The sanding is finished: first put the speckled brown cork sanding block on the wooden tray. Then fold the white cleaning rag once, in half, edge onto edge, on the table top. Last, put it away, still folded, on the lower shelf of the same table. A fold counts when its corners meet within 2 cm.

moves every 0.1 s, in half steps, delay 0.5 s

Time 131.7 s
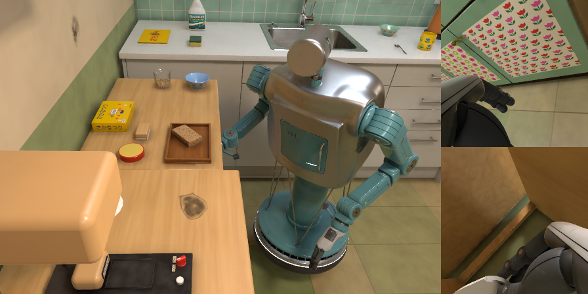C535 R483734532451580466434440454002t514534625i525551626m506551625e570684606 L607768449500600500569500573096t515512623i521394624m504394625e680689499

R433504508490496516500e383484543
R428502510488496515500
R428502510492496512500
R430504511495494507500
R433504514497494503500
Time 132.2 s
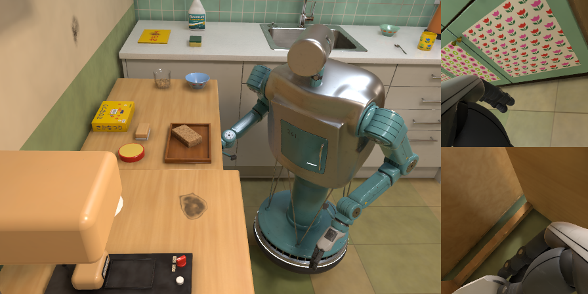C535 R477735532447576463437435456002t514534625i525551626m506551625e562684609 L607768449500600500569500573096t515512623i521394624m504394625e680689499

R435504515497494501500
R435504515500494500500
R436506513502492501500
R436506513500492500500
R500500500500500500500
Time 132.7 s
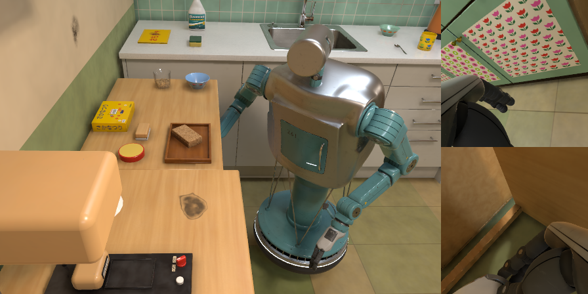C535 R458735535442568455446427458002t515534625i525552626m506552625e537681613 L607768449500600500569500573096t515512623i521394624m504394625e680689499

hold
hold
hold
hold
R500500500
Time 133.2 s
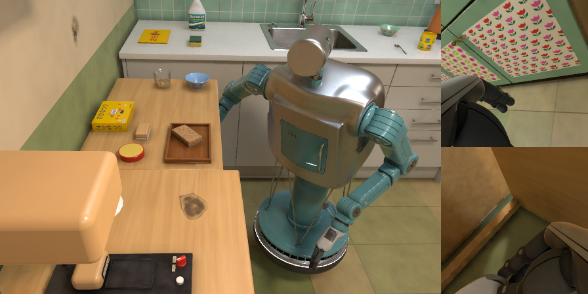C535 R449737537444568453447427456002t515534625i525552626m506552625e526678612 L607768449500600500569500573096t515512623i521394624m504394625e680689499

Re509506499
Re516512497
Re518514496
hold
R500500500
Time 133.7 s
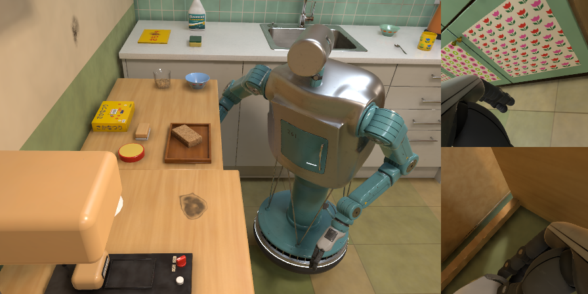C535 R449737537444568453447427456002t515534625i525552626m506552625e526678612 L607768449500600500569500573096t515512623i521394624m504394625e680689499

hold
hold
hold
hold
hold
